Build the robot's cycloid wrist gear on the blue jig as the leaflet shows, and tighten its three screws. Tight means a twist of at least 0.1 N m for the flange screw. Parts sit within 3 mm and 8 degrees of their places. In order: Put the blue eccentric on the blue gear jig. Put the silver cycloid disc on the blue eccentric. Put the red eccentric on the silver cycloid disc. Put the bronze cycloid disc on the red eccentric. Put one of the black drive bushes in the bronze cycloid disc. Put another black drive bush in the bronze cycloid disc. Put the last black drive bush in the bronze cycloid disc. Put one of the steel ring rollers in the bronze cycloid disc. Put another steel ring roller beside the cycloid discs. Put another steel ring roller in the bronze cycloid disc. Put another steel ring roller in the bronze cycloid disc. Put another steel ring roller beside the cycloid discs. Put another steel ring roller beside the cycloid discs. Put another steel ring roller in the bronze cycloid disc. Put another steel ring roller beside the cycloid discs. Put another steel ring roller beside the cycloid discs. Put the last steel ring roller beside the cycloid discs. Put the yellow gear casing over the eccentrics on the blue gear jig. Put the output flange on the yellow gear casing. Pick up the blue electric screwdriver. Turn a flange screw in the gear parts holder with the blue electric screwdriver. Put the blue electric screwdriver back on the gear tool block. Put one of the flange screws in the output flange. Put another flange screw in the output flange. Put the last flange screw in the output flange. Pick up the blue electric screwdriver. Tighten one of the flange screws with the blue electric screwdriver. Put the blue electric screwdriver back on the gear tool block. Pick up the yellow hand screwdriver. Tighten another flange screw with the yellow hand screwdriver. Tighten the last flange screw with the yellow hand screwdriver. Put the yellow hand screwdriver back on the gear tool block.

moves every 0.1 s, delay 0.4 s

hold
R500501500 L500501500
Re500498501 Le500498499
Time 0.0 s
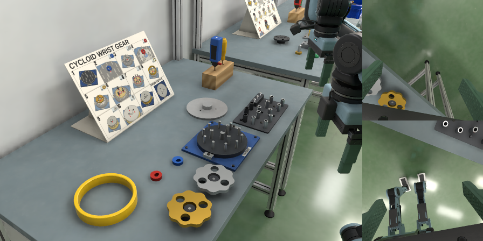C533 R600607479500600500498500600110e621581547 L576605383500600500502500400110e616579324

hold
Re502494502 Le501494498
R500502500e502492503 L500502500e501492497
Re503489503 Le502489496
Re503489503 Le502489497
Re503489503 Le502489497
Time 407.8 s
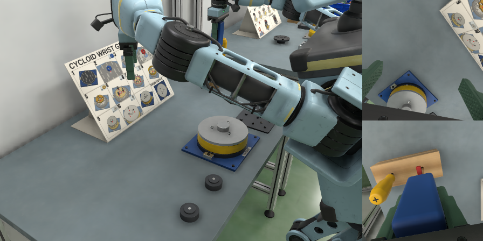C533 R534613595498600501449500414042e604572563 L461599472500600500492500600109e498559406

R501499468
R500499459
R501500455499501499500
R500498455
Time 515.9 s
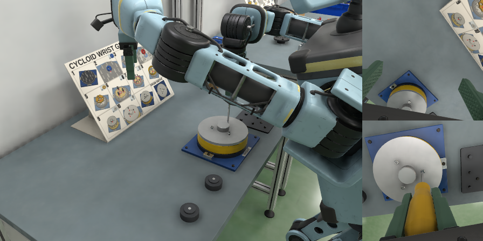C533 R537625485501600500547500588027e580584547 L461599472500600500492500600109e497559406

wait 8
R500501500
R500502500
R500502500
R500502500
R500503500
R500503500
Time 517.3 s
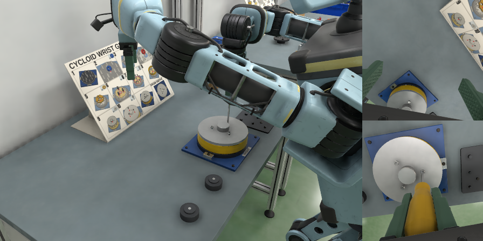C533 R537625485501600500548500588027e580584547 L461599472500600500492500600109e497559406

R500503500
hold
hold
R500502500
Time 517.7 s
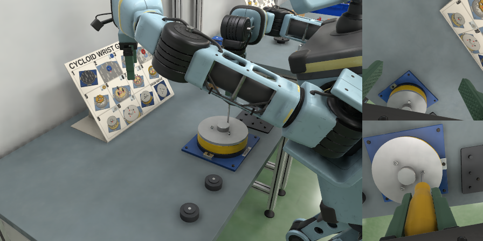C533 R537626485501600500548500588027e580584547 L461599472500600500492500600109e497559406

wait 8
R500499500
R500498500
R500497500
R500497501499500500500
R500497501
hold
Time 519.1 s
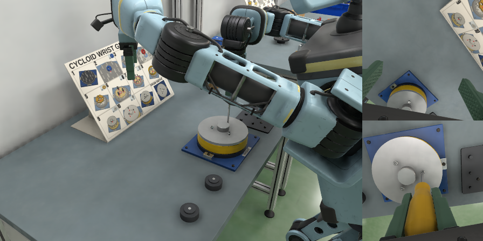C533 R537626485501600500548500588027e580584547 L461599472500600500492500600109e497559406

hold
hold
hold
hold
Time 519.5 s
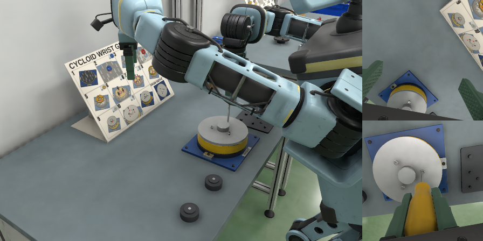C533 R537625485501600499548501588027e580584548 L461599472500600500492500600109e497559406

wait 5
R500502500
R500503500
R500503500
R500502500
R500502500
R500502500
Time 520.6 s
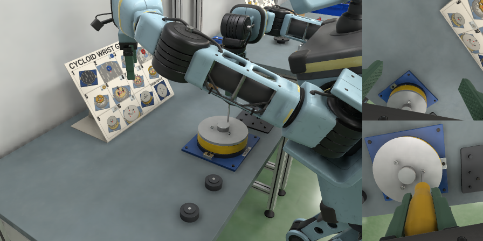C533 R537626485501600499548501588027e580584548 L461599472500600500492500600109e497559406

R500503500
hold
hold
hold
R500502500
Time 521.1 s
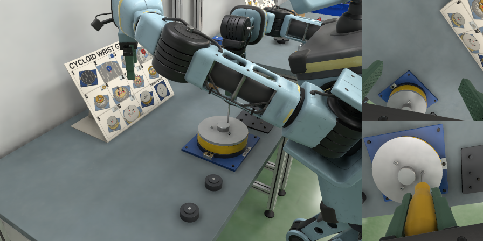C533 R537626485501600499548501588027e580585548 L461599472500600500492500600109e497559406

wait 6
R500499500
R500498500
R500497500
R500497500
R500497500
hold
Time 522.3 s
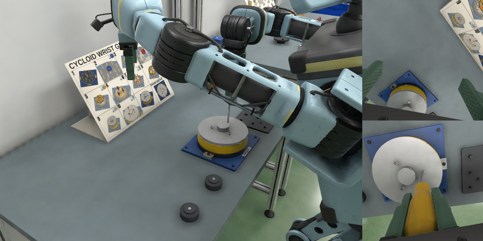C533 R537626485501600499548501588027e580584548 L461599472500600500492500600109e497559406

hold
hold
R500500500500508500500
R500500500500522500500
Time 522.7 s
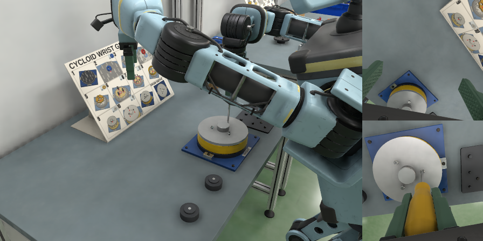C533 R537625485501600499548501588027e580584548 L461599472500600500492500600109e497559406

R500500500500531500500
R500500500500534500500
R500500500500527500500
R500500500500513500500
hold
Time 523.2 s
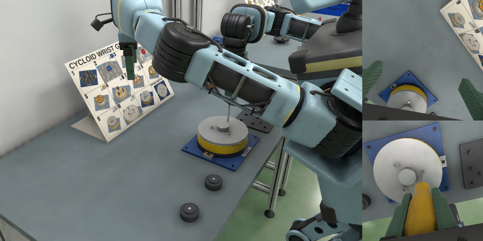C533 R537625485501600499565501576027e581584548 L461599472500600500492500600109e497559406

hold
hold
hold
hold
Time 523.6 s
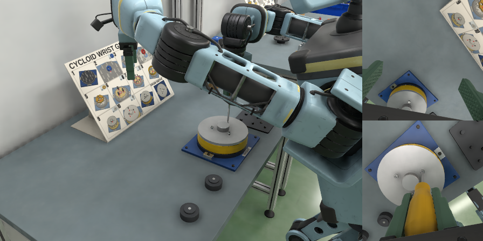C533 R537625485500600498585501552027e581583548 L461599472500600500492500600109e497559406

hold
hold
hold
R500500499
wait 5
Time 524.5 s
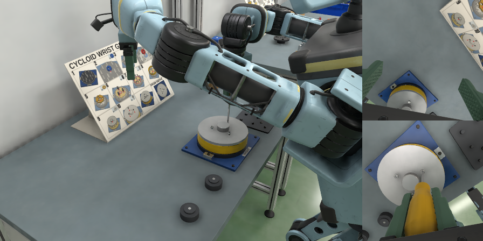C533 R537625485500600498585501553027e581583548 L461599472500600500492500600109e497559406

hold
R500501500
R500502500
R500503500
R500503500
R500503500
hold
R499503500
hold
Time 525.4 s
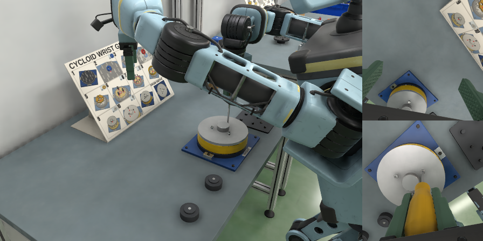C533 R537626485500600498585501553027e581584548 L461599472500600500492500600109e497559406

R500502500
hold
hold
hold
hold
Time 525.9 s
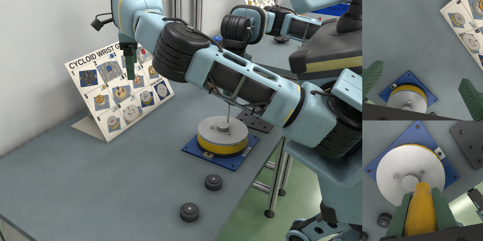C533 R537626485501600499585500553027e581584548 L461599472500600500492500600109e497559406

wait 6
R500501500
hold
R500500500
R499499499
hold
hold
R500500499
hold
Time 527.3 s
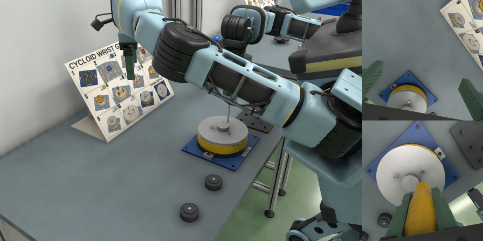C533 R537626485501600498585500553027e581584548 L461599472500600500492500600109e497559406

hold
R500499500
R500500500
R500501500
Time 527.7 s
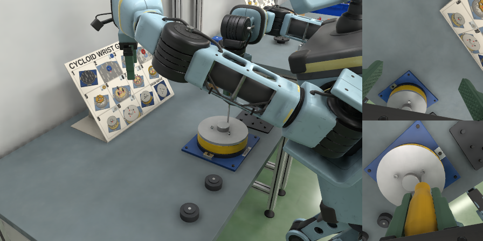C533 R537626484501600499585500553027e580584547 L461599472500600500492500600109e497559406

R500503500
R500503500
R500502500500502500500
R500502500500506500500
R500502499500509500500
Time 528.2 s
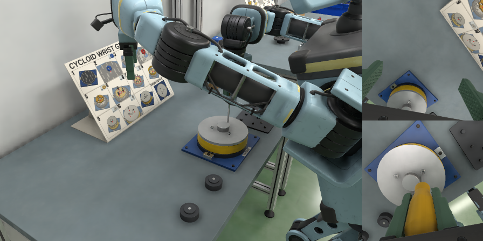C533 R537626485500600499585500553027e580584548 L461599472500600500492500600109e497559406

R500502499500510500500
R500502501499509500500
R500502501499509500500
R500502501499510500500
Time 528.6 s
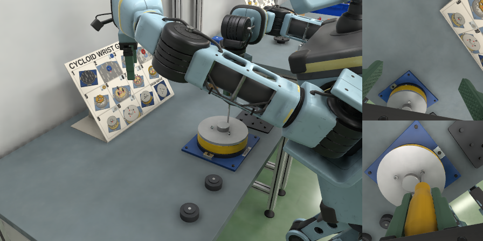C533 R537626485500600499589500546027e580584547 L461599472500600500492500600109e497559406

R500502499500510500500
R500502499500509500500
R500503499500509500500
R500502499500509500500
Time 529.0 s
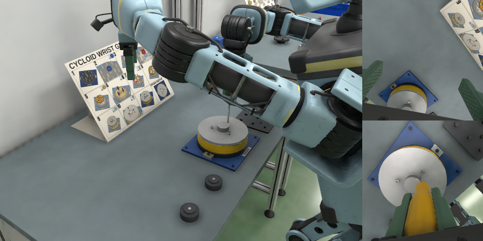C533 R537626485500600498594500533027e581584548 L461599472500600500492500600109e497559406

R500502500500509500500
R500502501499508500500
hold
R500501500
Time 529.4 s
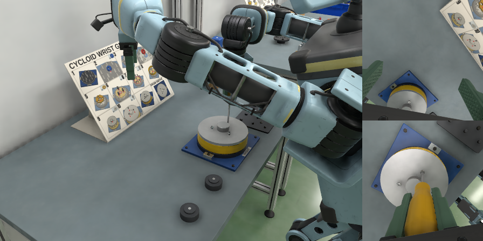C533 R537626485500600499598500520027e581583548 L461599472500600500492500600109e497559406

R500501500
R500500500
R499499500
hold
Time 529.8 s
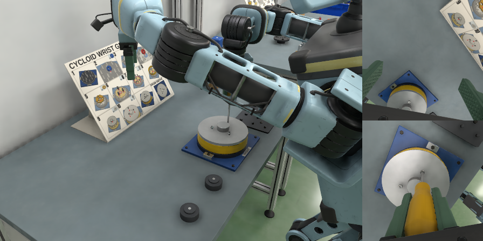C533 R537626485500600498599500513027e581584548 L461599472500600500492500600109e497559406

R499500499
R499500499
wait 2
R500499500
R500500501
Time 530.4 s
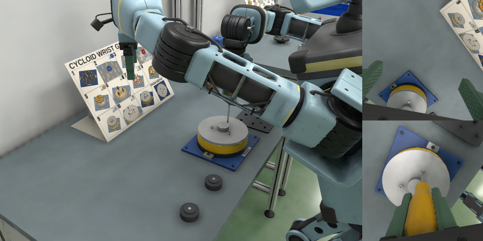C533 R537626485500600498599500513027e581583548 L461599472500600500492500600109e497559406

R500501501
R500502500
R500503500
R500503499501498500500
R499502500500494500500
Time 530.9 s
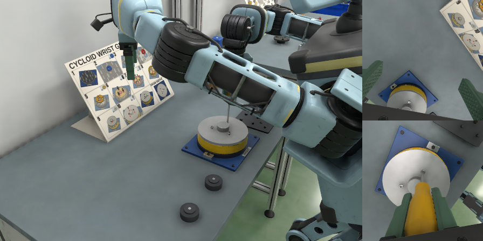C533 R537626485500600498599500513027e581583548 L461599472500600500492500600109e497559406

R499502500500491500500
R501502500500491501500
R501502500500491501500
R499502500500491500500
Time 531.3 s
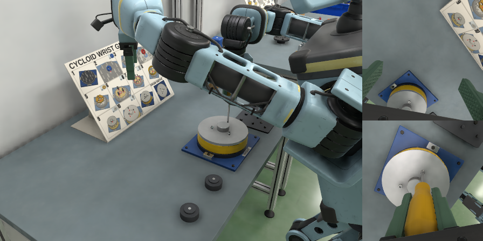C533 R537626485500600498599500517027e581583548 L461599472500600500492500600109e497559406

R500502500500490500500
R500503500500490500500
R500502500500491500500
R500502500500491500500
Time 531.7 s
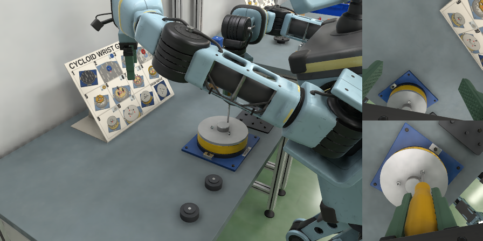C533 R537626485500600498595500530027e581584548 L461599472500600500492500600109e497559406

R500502500500490500500
R500503500500490500500
R500502500500493500500
hold
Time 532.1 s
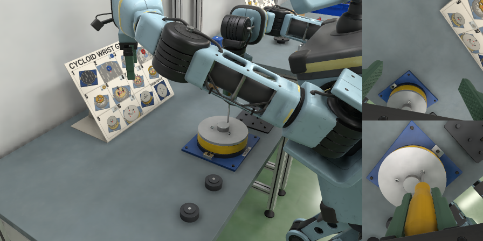C533 R537626485500600499590500543027e580584548 L461599472500600500492500600109e497559406

R500501500
hold
R500500500
hold
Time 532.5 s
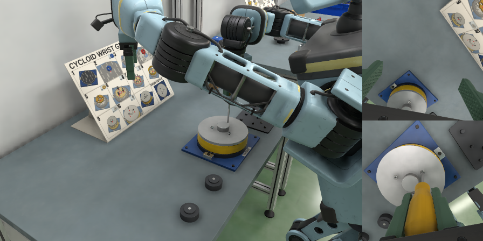C533 R537626485501600499585500552027e580584547 L461599472500600500492500600109e497559406

R499500501
hold
hold
R499499500
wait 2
R500501500
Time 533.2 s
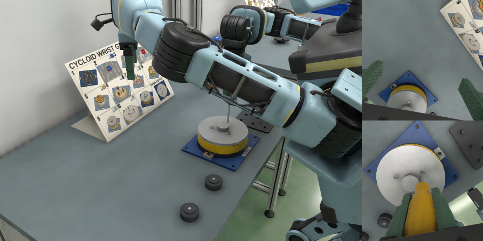C533 R537626485501600498585500552027e580584548 L461599472500600500492500600109e497559406

R500502500
R500503500
hold
R500503501500502501500
R500502501500505501500
R498502501500508500500
R499502501500509500500
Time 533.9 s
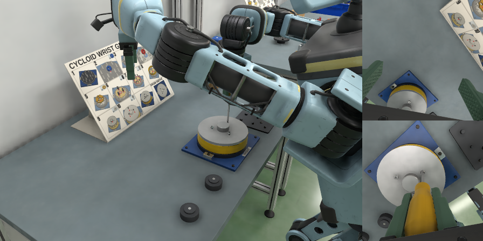C533 R537626485501600499585500552027e580584547 L461599472500600500492500600109e497559406

R501502500500510501500
R501502500500510501500
R500502500500509500500
R500503500500509500500
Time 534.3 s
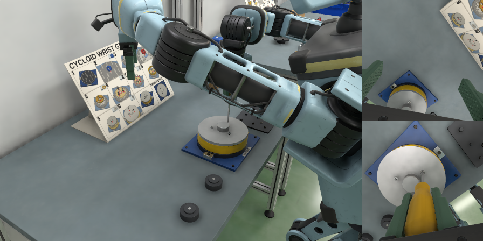C533 R537626485501600498589500545027e581585548 L461599472500600500492500600109e497559406

R500502500500510500500
R500502500500510500500
R500503500500509500500
R500503500500509500500
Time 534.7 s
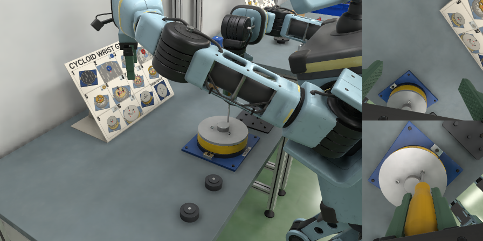C533 R537626485500600498595500532027e581584548 L461599472500600500492500600109e497559406

R500502500500507500500
R500502500500504500500
R500501500
hold
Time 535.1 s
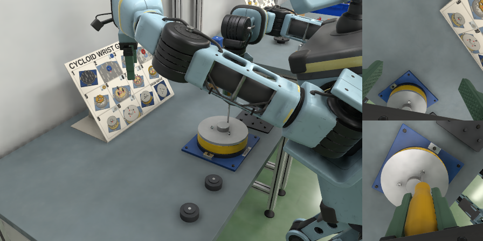C533 R537626485500600498598500518027e581584548 L461599472500600500492500600109e497559406

R500500500
R500499501
hold
hold
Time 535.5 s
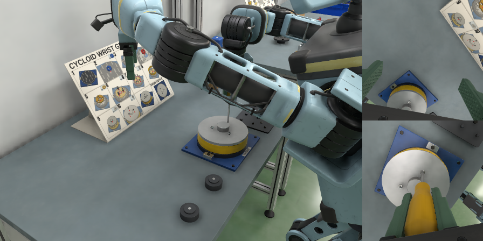C533 R537626485500600498599500513027e581584548 L461599472500600500492500600109e497559406

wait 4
R500501500
R500502500
R500503500
hold
R500502500501498500500
R500503500501494500500
R501502500501491500500
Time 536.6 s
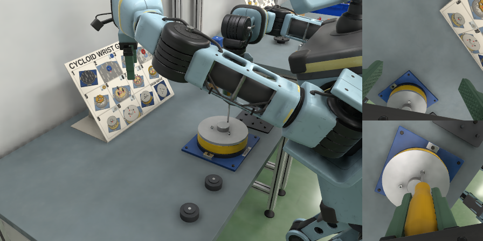C533 R537626485500600498599501513027e581584548 L461599472500600500492500600109e497559406

R501502501500491500500
R501502501500491500500
R499503501500491499500
R499503500501490499500
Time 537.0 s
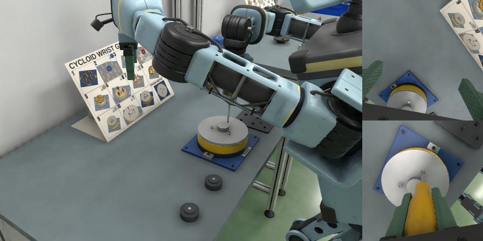C533 R537626485500600498598501520027e581584548 L461599472500600500492500600109e497559406

R501502500501490500500
R500502501500491500500
R501502501500491500500
R500502501500491500500
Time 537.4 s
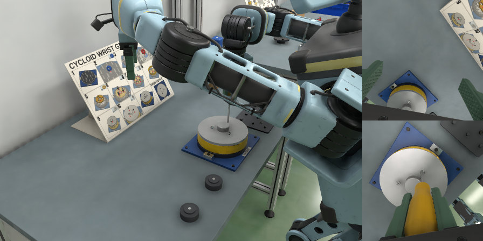C533 R537626485500600498594500534027e581585548 L461599472500600500492500600109e497559406

R501502501500490500500
R499502500501492499500
hold
R500501500
